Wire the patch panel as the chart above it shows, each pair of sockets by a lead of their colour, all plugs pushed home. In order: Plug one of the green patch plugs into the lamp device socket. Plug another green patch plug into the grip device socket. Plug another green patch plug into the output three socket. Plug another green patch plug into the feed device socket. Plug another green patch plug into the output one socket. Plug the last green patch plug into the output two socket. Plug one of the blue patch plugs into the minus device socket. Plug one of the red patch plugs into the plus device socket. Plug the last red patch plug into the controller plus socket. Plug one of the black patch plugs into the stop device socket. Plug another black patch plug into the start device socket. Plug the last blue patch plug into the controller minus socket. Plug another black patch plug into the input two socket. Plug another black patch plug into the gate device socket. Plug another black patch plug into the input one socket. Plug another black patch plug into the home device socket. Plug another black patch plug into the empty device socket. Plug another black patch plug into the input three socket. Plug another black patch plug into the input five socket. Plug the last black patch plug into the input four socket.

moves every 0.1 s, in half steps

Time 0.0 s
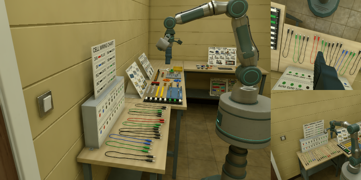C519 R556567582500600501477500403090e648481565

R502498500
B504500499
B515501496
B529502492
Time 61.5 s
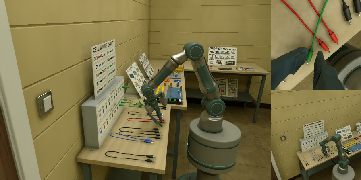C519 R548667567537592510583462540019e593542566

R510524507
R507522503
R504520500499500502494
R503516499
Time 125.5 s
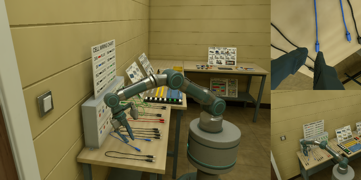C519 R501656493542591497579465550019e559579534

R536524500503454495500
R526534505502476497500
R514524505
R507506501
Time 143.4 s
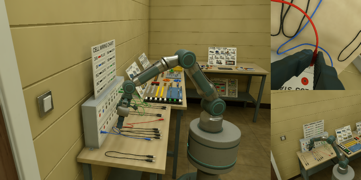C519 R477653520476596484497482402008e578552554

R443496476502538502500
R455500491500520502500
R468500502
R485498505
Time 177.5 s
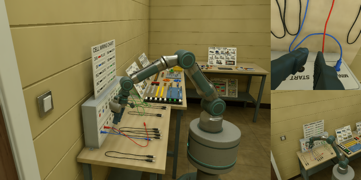C519 R475647527472595489464479409017e578553554

R594504572486560497500
R594512575487566498500
R592514573487566499497
R591516574487566501500
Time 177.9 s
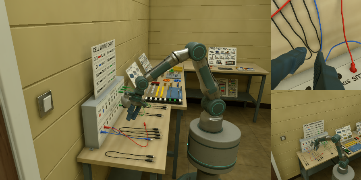C519 R495650542468594493426471439021e595542561

R590516577487566502500
R590520578488562504500
R587524576490558506500
R580528569494546504500
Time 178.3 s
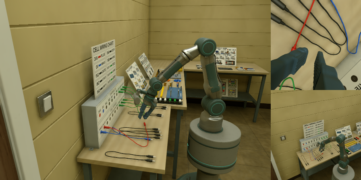C519 R514655558462593500409463480018e610536566

R569530557497534503500
R542536539498520502500
R516540520500508500500
R501528508
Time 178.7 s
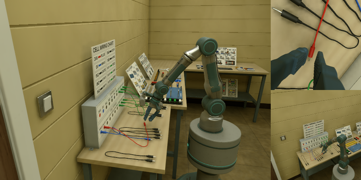C519 R521664565461592504408462492018e613535567

hold
hold
hold
hold
hold
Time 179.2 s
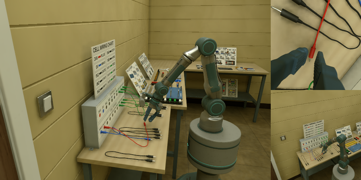C519 R521664565462592504408462491018e612536567

R500500500
hold
hold
hold
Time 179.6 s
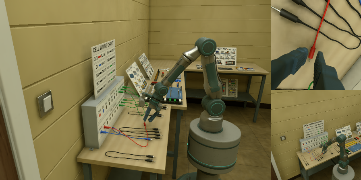C519 R521664565462592504408462491018e611536567

R494508498500502500500
R486518495
R484524495
R488524497
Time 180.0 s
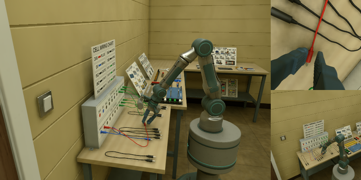C519 R518668565462592504408462492018e606537566

R496522498
R500520498500500502495
R502516500
R502512500500500500492
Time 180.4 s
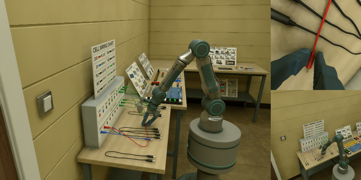C519 R517673564462592504408462492011e602539566

R504508500
R504508498
hold
R502510498500500500497
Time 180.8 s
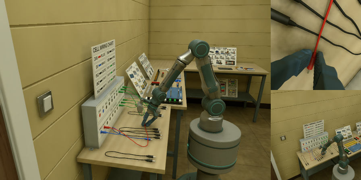C519 R517673564461592504408462492010e601539566

R502512498
R502512498500500498495
hold
R502510498
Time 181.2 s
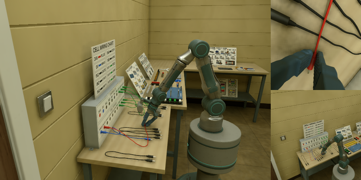C519 R517673564461592504408461493009e601539566

hold
R502506498
R504496496
R506482496
R510462499
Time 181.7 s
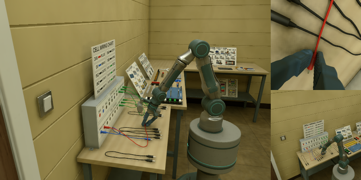C519 R518672564462592504408462492009e602539566

R512452501
R508468500
R504488500
hold
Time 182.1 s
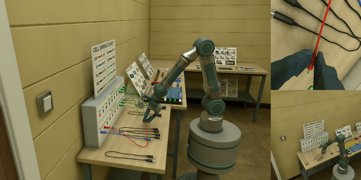C519 R519666564462592504408462492009e608537566

hold
R489476485500496500500
R476454467500488500500
R461444443500474496500
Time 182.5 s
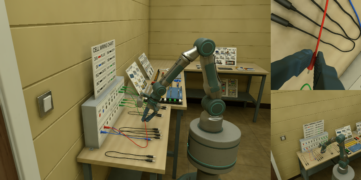C519 R516661560462592503408462489009e610536566

R451444425501462494500
R442446414501452492500
R440446414502444492500
R438444414503438491500
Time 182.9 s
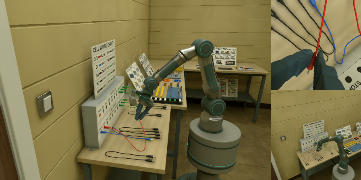C519 R504650544468595493415468458009e604538563

R437444412504436491500
R439446413504434493500
R441446414505434494500
R439448417506438494500
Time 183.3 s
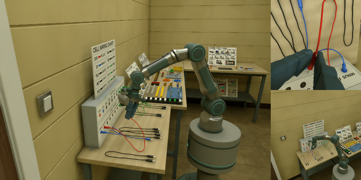C519 R490639525480597485443476421009e590544557

R437452420506444495500
R438456427505452497500
R440458437504460498500
R443468453502472499500
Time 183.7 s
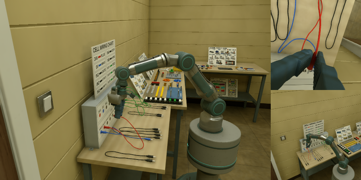C519 R477629508489598484475482405009e574557548

R447480465502482499500
R456492485500492502500
R467498500
R483498507
